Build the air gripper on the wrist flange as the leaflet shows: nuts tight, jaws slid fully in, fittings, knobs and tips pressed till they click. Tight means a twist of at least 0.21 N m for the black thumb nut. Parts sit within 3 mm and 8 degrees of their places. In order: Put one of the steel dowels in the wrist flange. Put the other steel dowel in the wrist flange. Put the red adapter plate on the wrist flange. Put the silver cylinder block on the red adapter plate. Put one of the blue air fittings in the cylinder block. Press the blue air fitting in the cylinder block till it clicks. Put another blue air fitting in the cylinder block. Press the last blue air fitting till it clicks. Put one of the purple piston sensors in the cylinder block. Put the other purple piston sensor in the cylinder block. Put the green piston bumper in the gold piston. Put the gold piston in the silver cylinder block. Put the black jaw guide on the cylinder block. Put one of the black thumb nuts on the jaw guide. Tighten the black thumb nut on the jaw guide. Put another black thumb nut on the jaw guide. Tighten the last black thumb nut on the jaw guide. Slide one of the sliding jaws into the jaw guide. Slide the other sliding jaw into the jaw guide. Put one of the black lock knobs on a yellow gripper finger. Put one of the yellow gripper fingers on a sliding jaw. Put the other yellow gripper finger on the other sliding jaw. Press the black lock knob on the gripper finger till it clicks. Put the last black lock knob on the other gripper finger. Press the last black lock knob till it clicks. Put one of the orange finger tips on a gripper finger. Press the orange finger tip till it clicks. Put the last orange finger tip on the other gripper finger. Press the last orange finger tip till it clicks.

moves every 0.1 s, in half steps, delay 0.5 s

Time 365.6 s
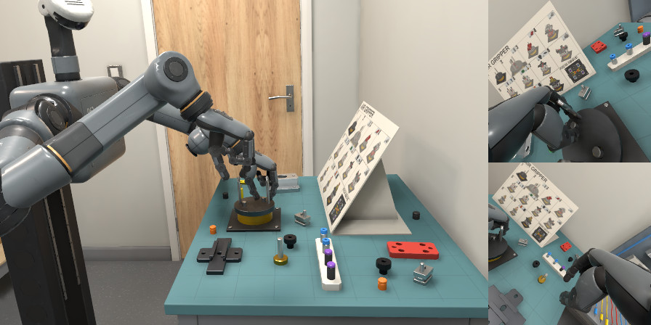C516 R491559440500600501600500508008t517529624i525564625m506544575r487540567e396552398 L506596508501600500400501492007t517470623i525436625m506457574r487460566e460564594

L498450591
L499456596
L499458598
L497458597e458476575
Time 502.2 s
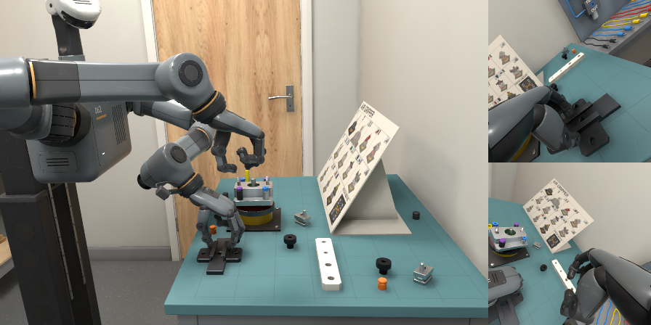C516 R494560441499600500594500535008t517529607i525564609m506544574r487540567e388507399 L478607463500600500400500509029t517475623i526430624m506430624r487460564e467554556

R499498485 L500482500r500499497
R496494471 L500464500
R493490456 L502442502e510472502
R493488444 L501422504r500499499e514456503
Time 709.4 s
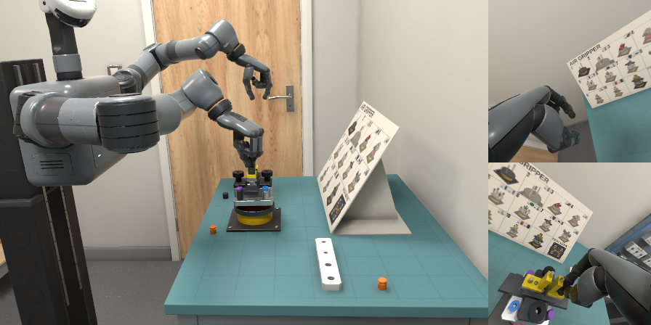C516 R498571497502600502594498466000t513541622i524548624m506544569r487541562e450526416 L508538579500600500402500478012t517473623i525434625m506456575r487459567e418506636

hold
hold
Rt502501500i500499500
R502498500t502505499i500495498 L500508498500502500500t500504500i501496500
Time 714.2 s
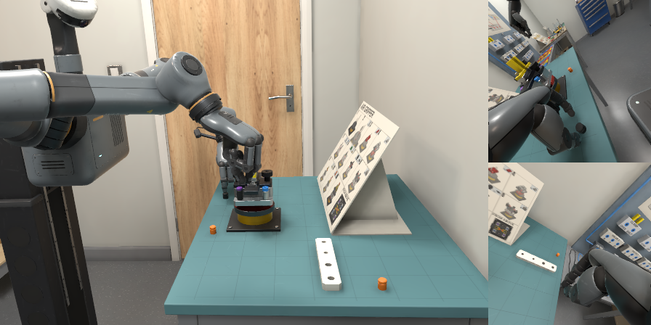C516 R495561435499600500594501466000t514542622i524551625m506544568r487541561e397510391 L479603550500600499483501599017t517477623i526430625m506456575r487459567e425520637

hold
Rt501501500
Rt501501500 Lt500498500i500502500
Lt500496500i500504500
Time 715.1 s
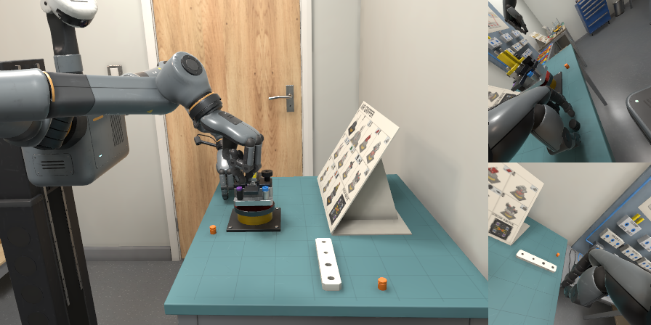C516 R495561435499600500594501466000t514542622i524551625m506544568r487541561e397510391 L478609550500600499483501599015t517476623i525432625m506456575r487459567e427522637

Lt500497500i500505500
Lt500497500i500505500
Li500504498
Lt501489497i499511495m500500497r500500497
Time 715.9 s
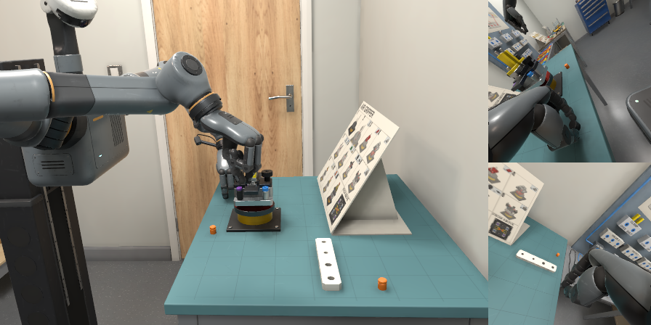C516 R495561435499600500594501466000t514542622i524551625m506544568r487541561e397510391 L478609550500600499483501599006t517471624i525441625m506456575r487459567e427522637

Lm500500497r500500497
Lm500500497r500500497
L502498500
L508486502t506481494m500500497r500499497
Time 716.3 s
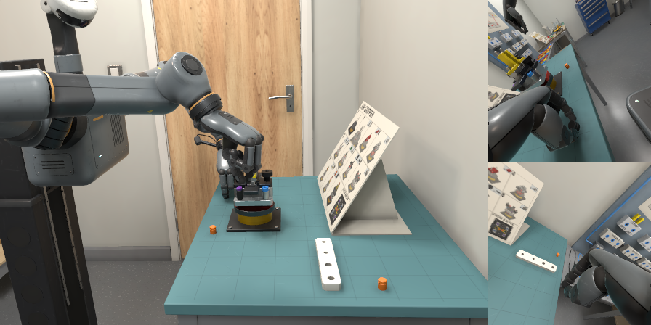C516 R495561435499600500594501466000t514542622i524551625m506544568r487541561e397510391 L478609550500600499483501599002t514468623i524442624m506456571r487459563e427522637

Rt501502500 L515472499500498500500
L527456495500492500500
L539444489500484502500t506481494m500499498r500499499
L548438475500474502500
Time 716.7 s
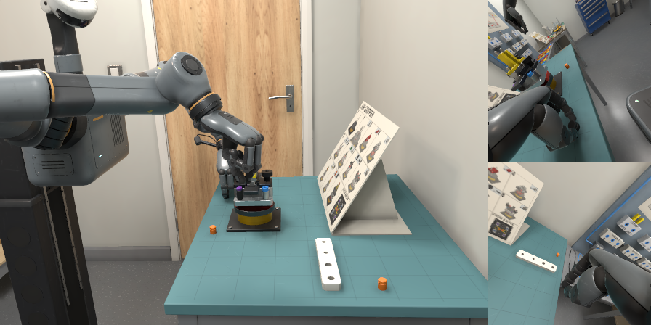C516 R495561435499600500594501466000t514542622i524551625m506544568r487541561e397510391 L478609550500600499483501599002t514468623i524442624m506456567r487459559e427522637

L553434462500468500500
L550436453500464500500
L545442450500462500500
L537450450500462500500
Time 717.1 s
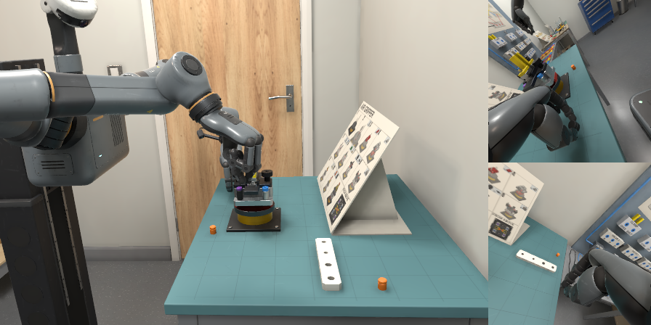C516 R495561435499600500594501466000t514542622i524551625m506544568r487541561e397510391 L484600549500600499477501597003t515468623i524442624m506456565r487458557e427520637

L530452451500462500500e541502478
L522452453500462498500
L511450455500462498500
L502452460500462500500t507481493
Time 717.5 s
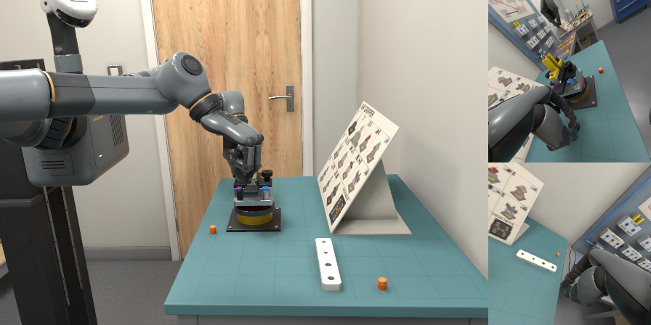C516 R495561435499600500594501466000t514543622i524551625m506544568r487541561e397510391 L495587540499600500453500588003t515469623i524442624m506455564r486458557e434521634

L497452463500462500500
L493450466500462500500
L490448467500462500500
L495444462500464500500
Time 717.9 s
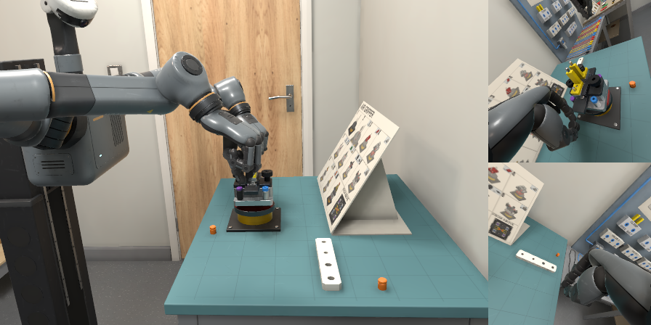C516 R495561435499600500594501466000t514543622i524551625m506544568r487541561e397510391 L500577530499600500431499572003t515469623i524442624m506455564r486458557e443521629

L504448460500464500500
L512476462500470500500
L515508468500478500500
L510526482500488500500
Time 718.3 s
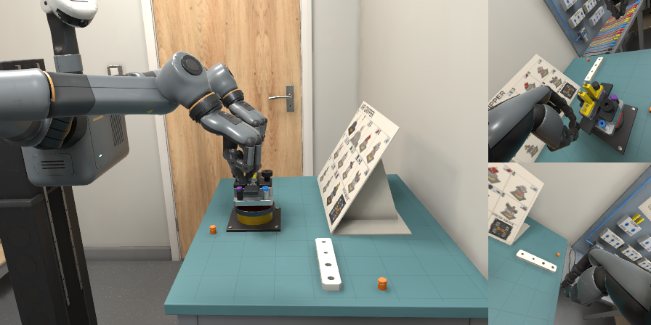C516 R495561435499600500594501466000t514543622i524551625m506544568r487541561e397510391 L499566522499600500413499550003t516469623i524442624m506455564r486458557e450520622

Rt501501499 L505528495500496498500e509508487
L500518502e500500498
hold
L498500500500500500500
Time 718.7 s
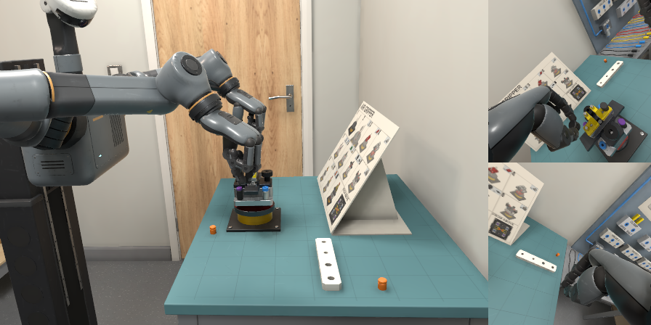C516 R495561435499600500594501466000t514543622i524551625m506544568r487541561e397510391 L500561514499600500404499529003t517469623i524442624m506455564r486458557e460519612

hold
hold
hold
L498502502498500498500
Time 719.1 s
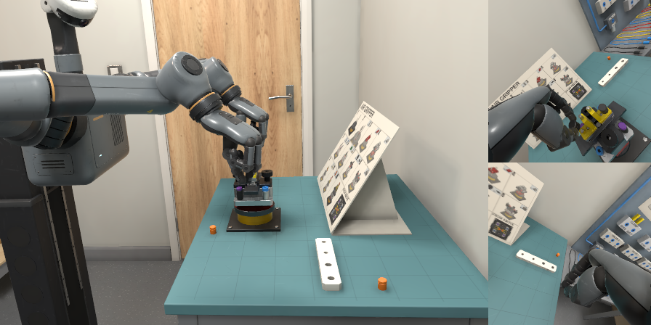C516 R495561435499600500594501466000t514542622i524551625m506544568r487541561e397510391 L501564514500600500404500527003t517469623i524442624m506455564r486458557e460520611

L498506502
L500508500
L500510500
L500510500
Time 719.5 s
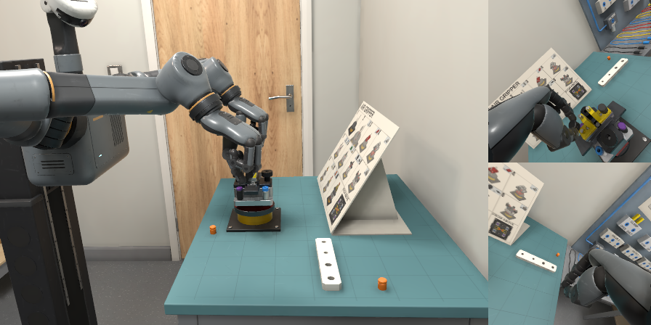C516 R495561435499600500594501466000t514542621i524551625m506544568r487541561e397510391 L501564513500600500404500527003t517469623i524442624m506455564r486458557e461520611

L500510500
L500510500
Ri500498499 L500510500
L500510500
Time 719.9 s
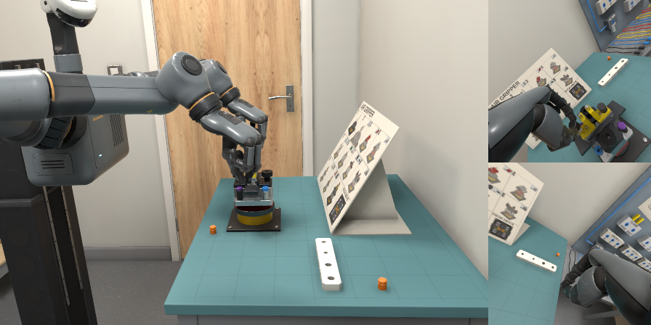C516 R495561435499600500594501466000t514542621i524551625m506544568r487541561e397510391 L501566514501600500404501527003t517469623i524442624m506455564r486458557e460521612

L500510500
L500510500
hold
L498504500
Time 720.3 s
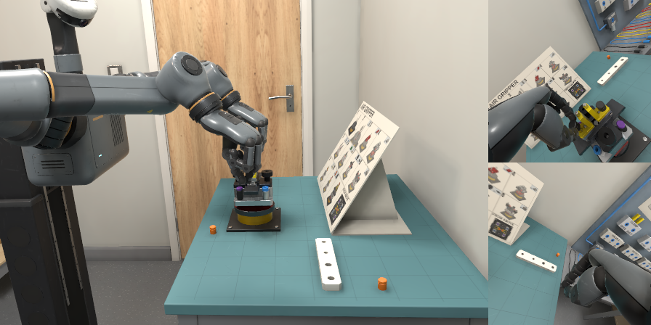C516 R495561435499600500594501466000t514542622i524551625m506544568r487541561e397510391 L501568514501600500404501527003t517469623i524442624m506455564r486458557e461522612

hold
L500504500
hold
L500504502
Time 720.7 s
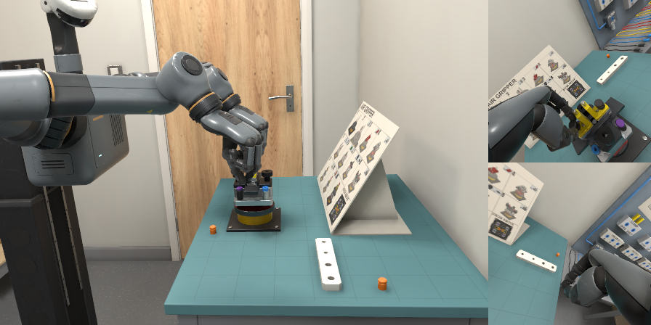C516 R495561435499600500594501466000t514542621i524551625m506544568r487541561e397510391 L501570514501600500404501527003t517469623i524442624m506455564r486458557e461523612

L500506500
L500510500
L500510500
L498508500
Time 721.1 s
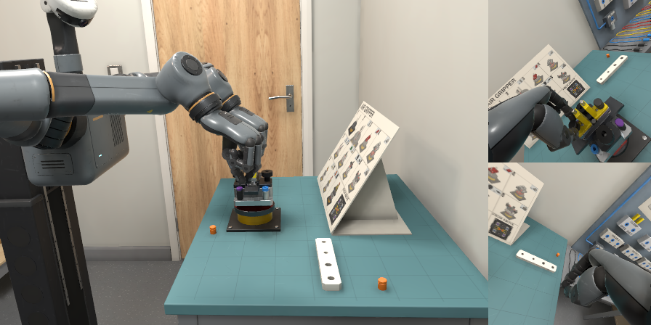C516 R495561435499600500594501466000t514542621i524551625m506544568r487541561e397510391 L501571514501600500404501527003t517469623i524442624m506455564r486458557e461523612

L498506500
hold
L500500500
hold
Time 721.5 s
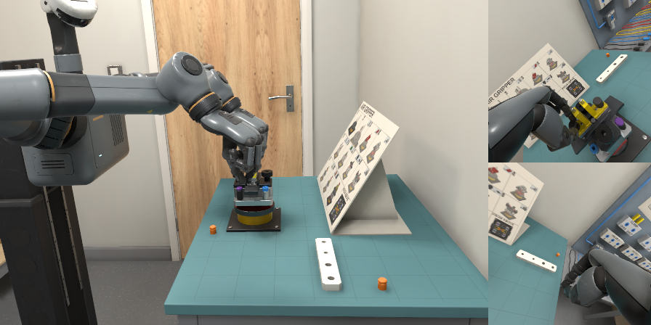C516 R495561435499600500594501466000t514542621i524551625m506544568r487541561e397510391 L501572514501600499404501527003t517469623i524442624m506455564r486458557e461524612

hold
hold
hold
hold
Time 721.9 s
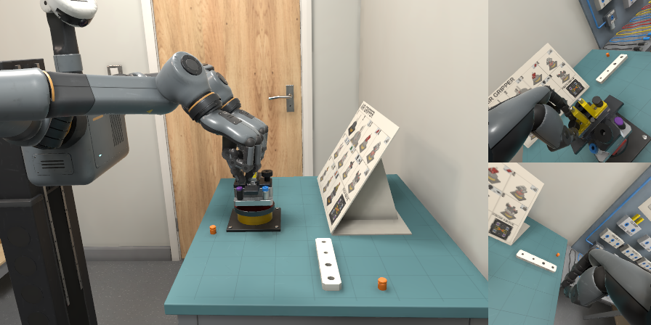C516 R495561435499600500594501466000t514542621i524551625m506544568r487541561e397510391 L501572514501600499404501527003t516468623i525442624m506455564r486458557e461524612

Lt505484495i499515494
Lt502494498i499506498
Lt500501500i500499500
Lt500501500i500499500
Lt500502500i500499500
Lt500502500i500498500
Lt500503500i500497500
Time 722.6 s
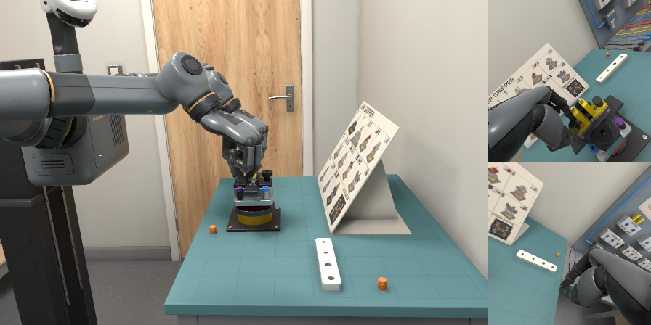C516 R495561435499600500594501466000t514542621i524551625m506544568r487541561e397510391 L501572514501600499404501527004t516469623i525442624m506455564r486458557e461524612

hold
L500498500t500501500i500497500m500501504r500501504
L500492500i500497500m500500506r500501505
L500484500t501500501m500500506r500501505
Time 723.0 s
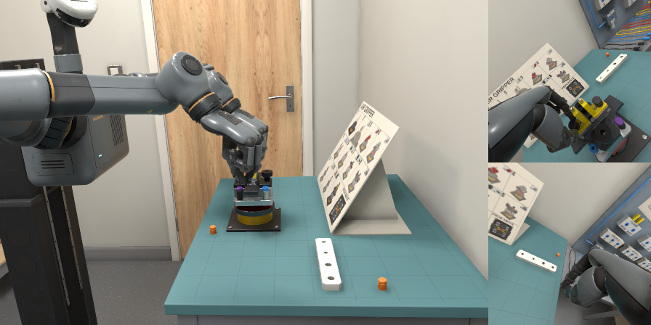C516 R495561435499600500594501466000t514542621i524551625m506544568r487541561e397510391 L501573514501600499404501527008t516472623i525439625m506455564r486458557e461524612

L500478500m500500506r500501505
L498474500m500501505r500501505
L498482500i500499500m500501504
Lm500500502
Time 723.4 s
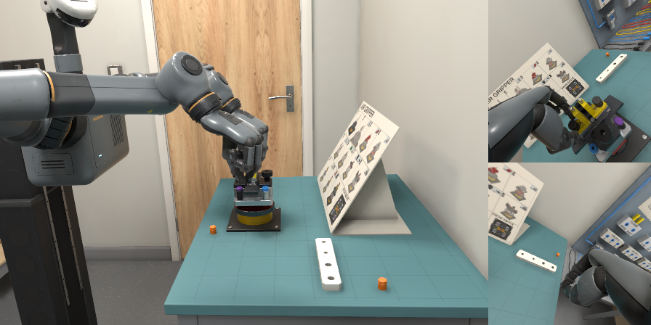C516 R495561435499600500594501466000t514542621i524551625m506544568r487541561e397510391 L501572514501600500404501527011t516473623i525436624m506456567r487459560e461524612

hold
hold
Lt500495500i500503500
hold
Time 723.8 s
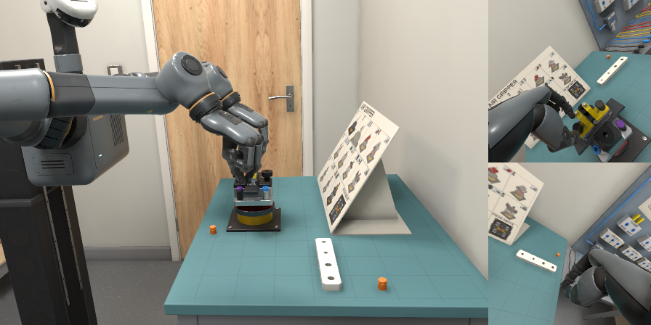C516 R495561435499600500594501466000t514542621i524551625m506544568r487541561e397510391 L501568513501600499404501527011t517473624i525434625m506456574r487460566e460522612

Lt500495500i500504500
Lt500495500i500504500
Lt500496500i500504500
Lt500496500i500504500
Lt500495500i500504500
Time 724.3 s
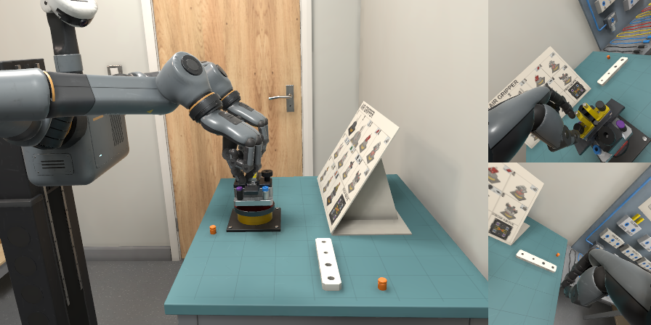C516 R495561435499600500594501466000t514542621i524551625m506544568r487541561e397510391 L501568514501600500404501527007t517470624i525436625m506456575r487460566e460522612

Lt500495500i500504500
Ri500499500 Lt500495500i500504500
Lt500496500i500504500
Lt500497500i500505500
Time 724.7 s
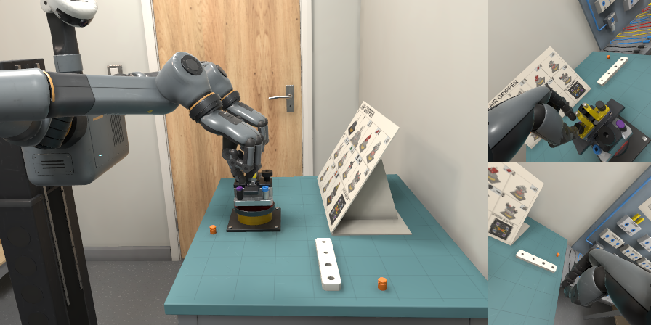C516 R495561435499600500594501466000t514542621i524551625m506544568r487541561e397510391 L501568514501600500404501527000t517465624i525440625m506456575r487460566e460522612

Ri500498499 L500500502t500499500
L500502502t500494498i499505498
L500506502t501489496i499509496m500500497r500500498
L500510502t501494498i500504498r500500497
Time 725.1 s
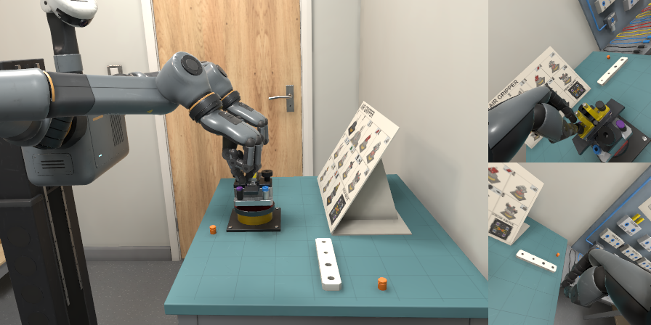C516 R495561435499600500594501466000t514542621i524551625m506544568r487541561e397510391 L501568514501600500404501527000t517459624i524445625m506456575r487460566e460522612

L500512500t501496499m500500497r500500497
L500512500t501496499m500500497r500500497
L500516500t502492498i500507498r500499498
L500520500m500500498
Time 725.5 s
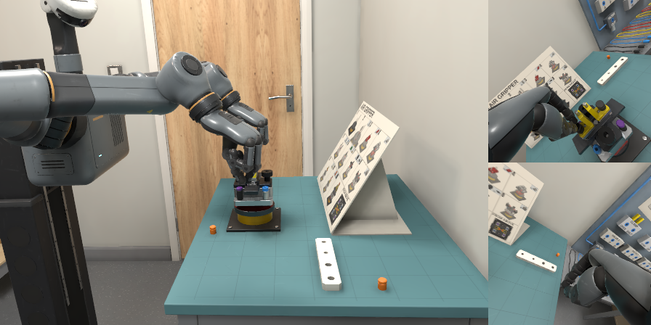C516 R495561435499600500594501466000t514542621i524551625m506544568r487541561e397510391 L501568514501600500404501527000t516458623i524448625m506456574r487460566e460522612

L500524500
L502528500
L500532500
L500536500
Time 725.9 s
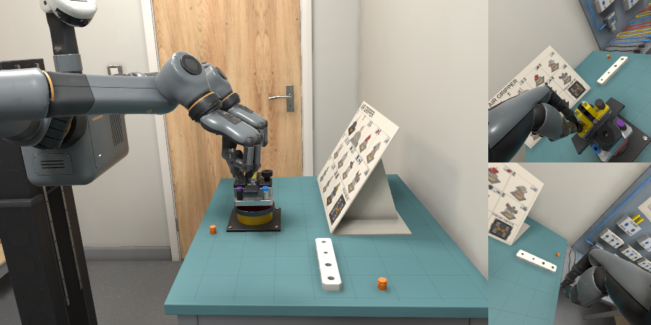C516 R495560435499600500594501466000t514542621i524551625m506544568r487541561e397510391 L501569514502600499404502527000t516458624i524447625m506456570r487459562e460523612

L500542500
L500546500
L506504499500500502500
hold
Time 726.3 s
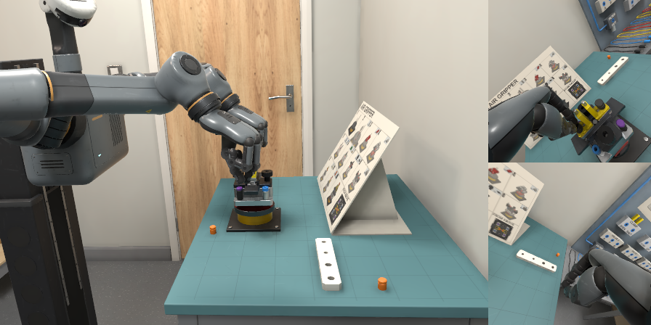C516 R495560436499600500594501466000t514542621i524551625m506544568r487541561e397510391 L501570514503600499404503527000t515459624i524448625m506456569r487459562e460524612

hold
Lt503489496i500506497r500500499
Lt503488496i500507497m500500499r500500498
Lt503488496i499508496m500500498
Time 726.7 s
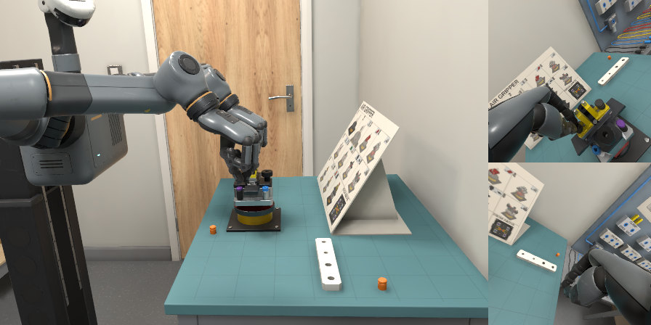C516 R494560436499600500594501466000t514542621i524551625m506544568r487541561e397510391 L501569514503600498404503527000t515458624i524448625m506456569r487459562e460524612

L504504499t503487496i499510496m500500497r500499498
L502500498t503486495i499511495r500499498
L502494498t503484495m500499498r500499498
L502486500
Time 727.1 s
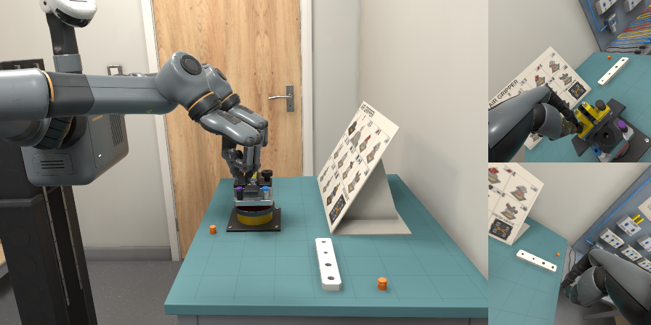C516 R495560435499600500594501466000t514542621i524551625m506544568r487541561e396510391 L501569514503600498404503527000t515459624i524449624m506456568r487459560e460524612

L502480500500500498500i499510496m500499498r500500499
Lt504490496i499508496m500500499
Lt504492497i500508497
L500498500i499509497m500501501
Lt504488495i499512495m500501500
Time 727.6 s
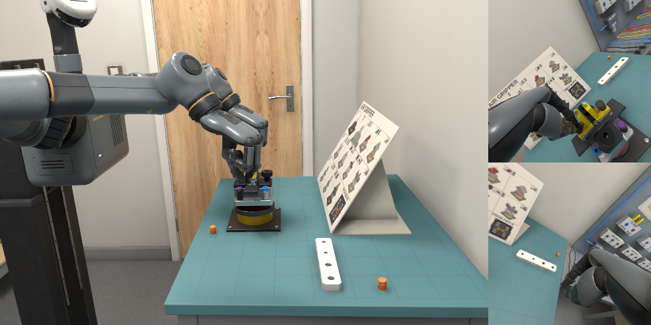C516 R495561435499600500594501466000t514542621i524551625m506544568r487541561e396510391 L501569514502600498404503527000t514457624i524450624m506455565r487458558e460523612

L500494500t503489496i499511495
L500480500500498500500t503498498i500502498m500500503r500501503
L498462498500496500500t502513500i501488501m500501507r500501505
L491442492500494500500t502520500i502481501m500500509r500501505
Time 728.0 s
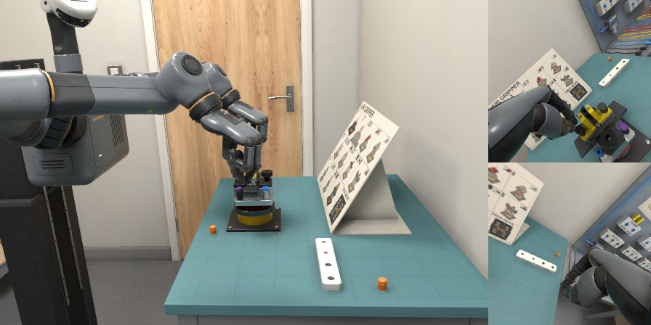C516 R495561435499600500594501466000t514542621i524551625m506544568r487541561e397510391 L501567514503600499404503527000t514456623i524449624m506455564r487458557e460523612

L479438484500492500500t501518501m500500507r500500506e509462477
L456462465502488502500r500501505
L437496447502484502500t501504500
L432534441502480502500t501501500
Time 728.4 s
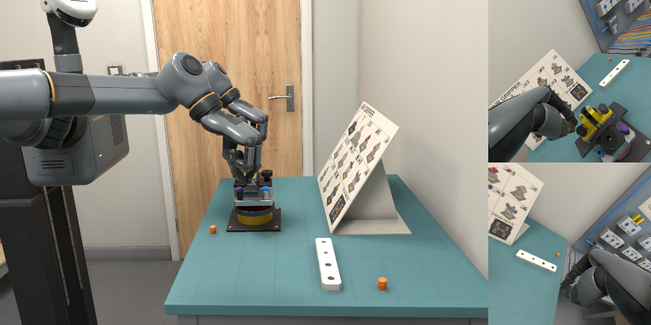C516 R495561435499600500594501466000t514542621i524551625m506544568r487541561e397510391 L502564514503600499404503526000t514457623i524449624m506456566r487458559e460521611

L435560446502478502500
L440576451500478502500
L446584456500480502500
L453590462500480502500e520536422
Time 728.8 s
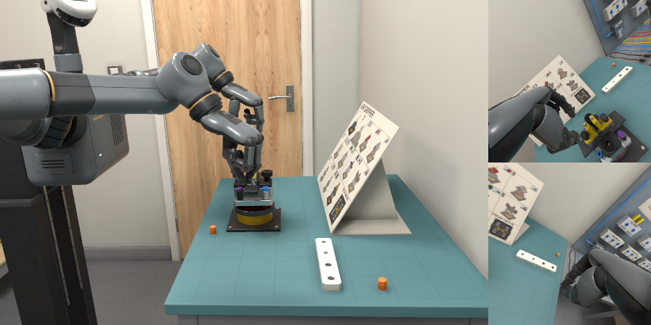C516 R495561436499600500594501466000t514542621i524551625m506544568r487541561e397509391 L495554508503600499402503519016t516476624i526431625m506456574r487460566e465516603

L462594468500480502500
L471594474500482502500
R500500500 L479592482500484500500e504524450
L485584491500488500500e502506462
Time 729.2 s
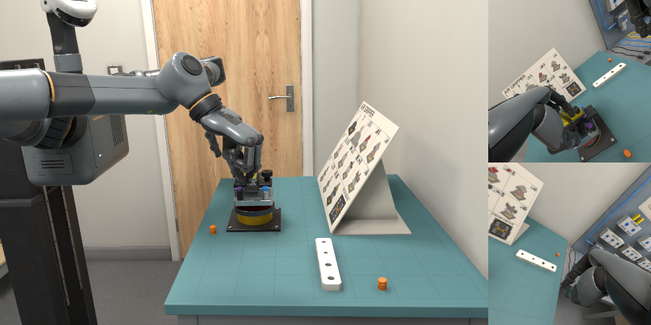C516 R495561435499600500594501466000t514542621i524551625m506544568r487541561e397510391 L481567497501600500400501503016t517477623i526431625m506456575r487460567e472522587

L493568496500492500500e500514478
L496552497500496502500e500522490
L500538500e499518494
hold
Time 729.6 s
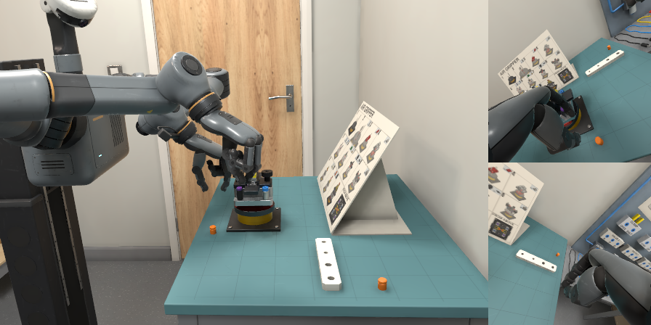C516 R495561435499600500594501466000t514542621i524551625m506544568r487541561e397510391 L474587490500600500401500489016t517477623i526431625m506456575r487460567e475529574

L500504500
hold
hold
L498514502
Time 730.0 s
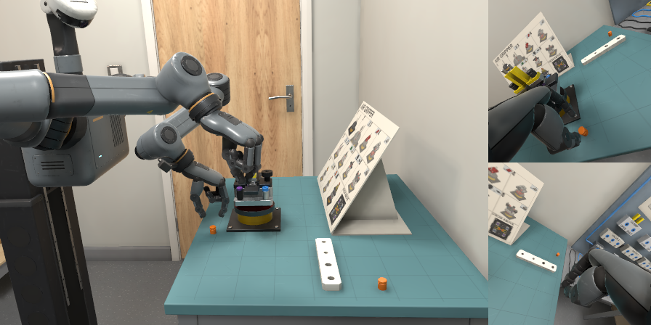C516 R495561435499600500594501466000t514542621i524551625m506544568r487541561e396510391 L472601489500600500401500484016t517477623i526431625m506456575r487460567e475533570

L497530504500500498500
L497534504
L498528502
hold
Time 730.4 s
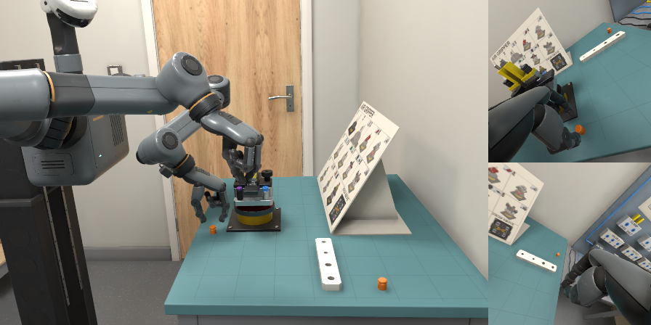C516 R495561435499600500594501466000t514542621i524551625m506544568r487541561e397510391 L472602489500600500401500484016t517477623i526431625m506456575r487460567e475533570

L500504500
hold
hold
Lt500495500i500505500
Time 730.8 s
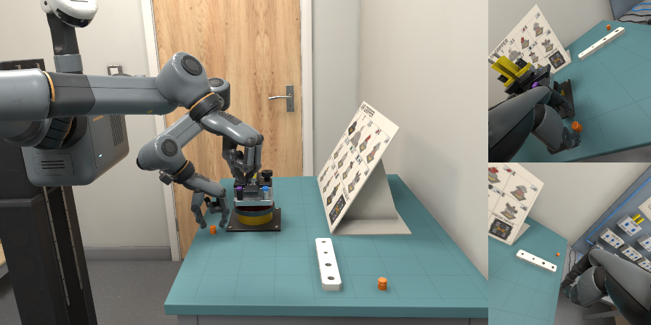C516 R495561435499600500594501466000t514542621i524551625m506544568r487541561e397510391 L472608490501600500401501484016t517477623i526431625m506456575r487460567e474536569

hold
Lt500495500i500505500
Lt500496500i500505500
Lt500496500i500505500
Lt500496500i500506500
Lt500496500i500506500
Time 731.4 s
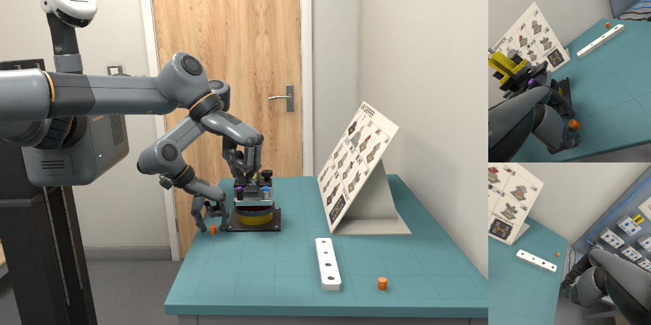C516 R495561435499600500594501466000t514542621i524551625m506544568r487541561e396510391 L472609490501600500401501484013t517474623i525433625m506456575r487460567e474536569

Lt500498500i500504499
Lt501490497i499511496m500500498r500500498
Lt502482494i498517492m500500497r500500497
Lt503479492i498519491m500500497
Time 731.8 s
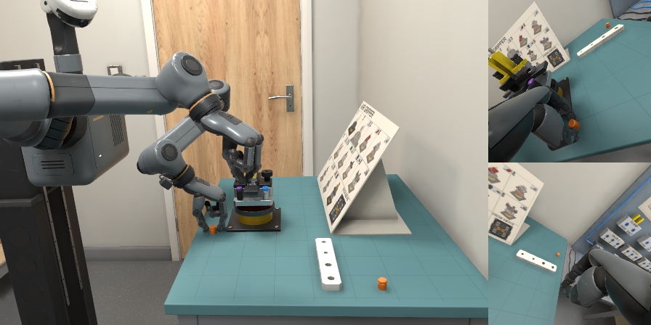C516 R495561435499600500594501466000t514542621i524551625m506544568r487541561e396510391 L472609490501600500401501484005t517469624i525439625m506456575r487460567e474536569

Lt504479493i498520491m500500497r500500497
Rt502502500 Lt506480493m500500497r500500497
Lm500500497r500500497
Lm500500497r500500497
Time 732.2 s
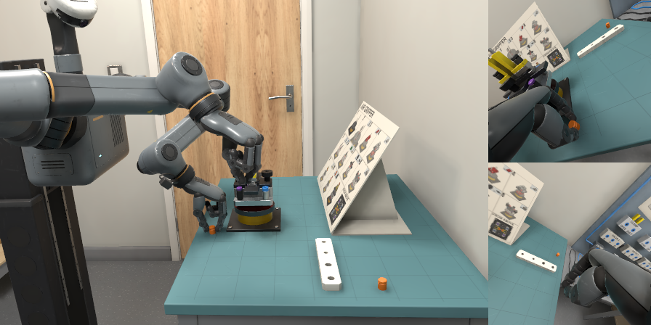C516 R495561435499600500594501466000t514542621i524551625m506544568r487541561e396510391 L472609490501600500401501484002t516468623i524442625m506456574r487460566e474536569

L500492500
L500478500t508481493m500500497r500499497
Rt501501500 L502460500500498500500e502478502
L505440503m500500497e502468511
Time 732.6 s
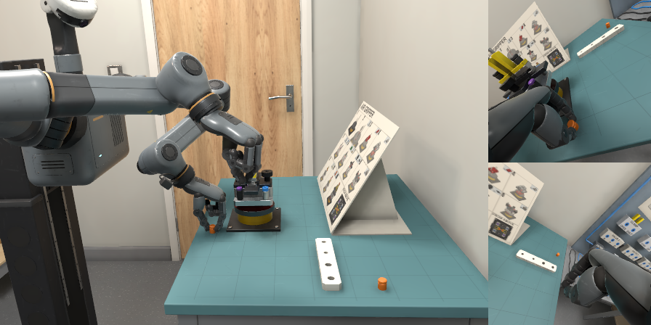C516 R495561435499600500594501466000t514542622i524551625m506544568r487541561e396510391 L472609490501600500401501484000t513466623i524443624m506456570r487460562e474536569

Re500498500 L511422504500498500500m500499498r500499499e501460516
L520410510e499450524
L530402514500496500500e495426524
L539400518e490420529
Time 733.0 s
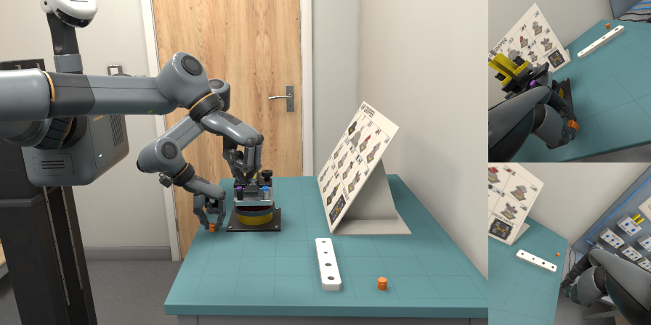C516 R495561435499600500594501466000t514543622i524551625m506544568r487541561e396510391 L472606490501600500401501483000t514465623i524443625m506456566r487459558e474534570

L543400521502496502500e489438536
L546404524502494502500e487454536
L550404524e485454536
L551406522500496500500t508481493r500499499e478434530
